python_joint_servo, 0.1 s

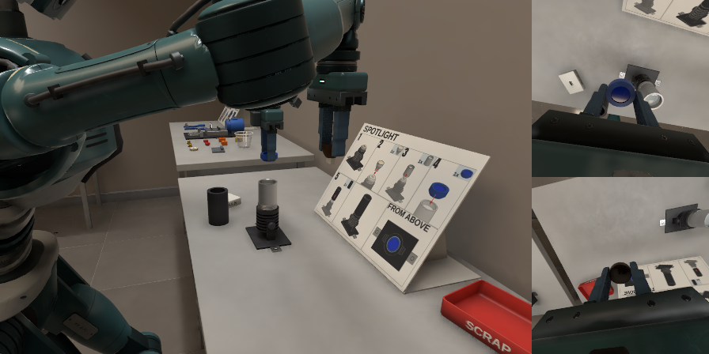R joints 105 36 -88 85 -78 102 -129, 504 -181 292, 0 0 -100, 0 100 0, 34. L joints 89 34 -81 87 -91 99 50, 513 160 200, 0 0 -100, -6 -100 0, 46. Torso joints 387. Base. Camera 209 -683 419, 32 90 -30, 94 -33 0
right.servo_j([1.841, 0.624, -1.533, 1.480, -1.366, 1.784, -2.259])
right.gripper.move(0.034)
left.servo_j([1.557, 0.589, -1.407, 1.518, -1.593, 1.725, 0.870])
left.gripper.move(0.046)
torso.move(0.387)
base.move(0.000, 0.000, 0.000)

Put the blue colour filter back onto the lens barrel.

right.gripper.move(0.028)
left.servo_j([1.557, 0.534, -1.404, 1.553, -1.586, 1.728, 0.960])
left.gripper.move(0.043)
